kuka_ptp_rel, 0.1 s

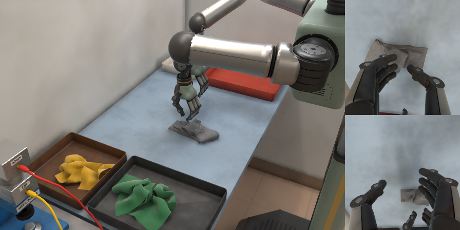R joints 100 17 -119 86 -64 11 -21, 572 -100 113, 1 0 -100, -100 0 -1, 73, tips 0 -46 145, 23 44 146, 0 44 146, -23 44 147. L joints 94 14 -112 86 -71 9 -23, 521 62 89, -9 1 -100, 99 -9 -9, 20, tips 0 19 143, 23 -20 146, 0 -18 146, -23 -20 146. Torso joints 775. Base. Camera -18 1182 933, 39 -73 -56, -88 -48 0

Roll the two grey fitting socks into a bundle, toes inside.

R: PTP_REL {A1 0.14, A2 0.63, A3 0.08, A4 1.06, A5 -0.06, A6 -0.37, A7 0.33}
L: PTP_REL {A1 -0.51, A2 -1.44, A3 -0.48, A4 -3.34, A5 0.04, A6 1.14, A7 -1.47}
L: GRIP(24.5)
